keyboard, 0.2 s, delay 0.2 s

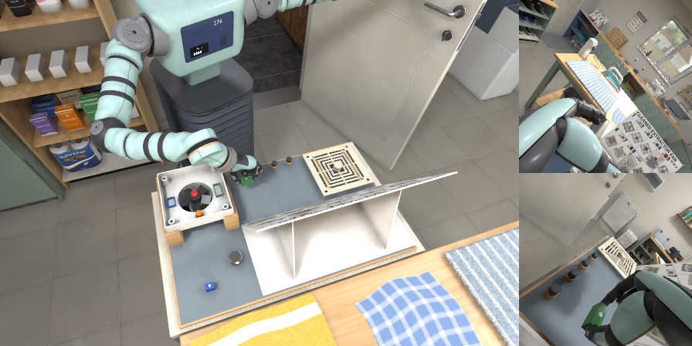R -40 685 490, 0 100 0, 95 0 31, 17, tips 13 19 104, 13 60 105, 5 37 53. L 378 352 897, -60 10 -80, -76 -40 52, 81, tips 13 10 103, 18 -89 104, 3 -89 105. Base. Camera 1630, 0 80 60, 100 1 0

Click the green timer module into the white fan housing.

R> a2 r10 s1 e8 x15
